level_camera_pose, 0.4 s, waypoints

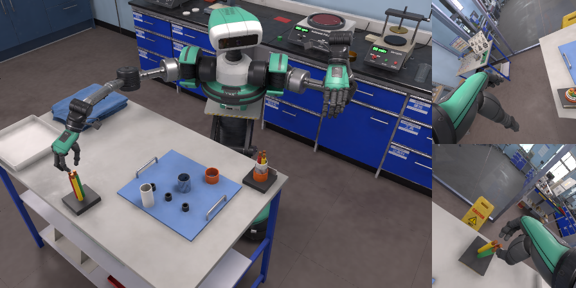R -538 912 969, -3 100 -6, -56 -7 -82, 25, tips 14 25 124, 24 65 125, 5 65 125, -10 42 57, -22 41 52. L 378 687 1036, 0 100 0, 19 0 98, 96, tips 15 12 123, 21 -106 124, 4 -106 125, -13 -107 122, -28 -104 102. Base. Camera 1932, 0 64 77, 100 0 0
R366728492497600494444493418025t500500500i500500500m500500500r500500500l500500500 L595672509500600500519500598096t500500500i500500500m500500500r500500500l500500500 B500500500

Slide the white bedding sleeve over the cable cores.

R405736490508598484421496439068t501480500i500523500m501522500r500498507l501498508
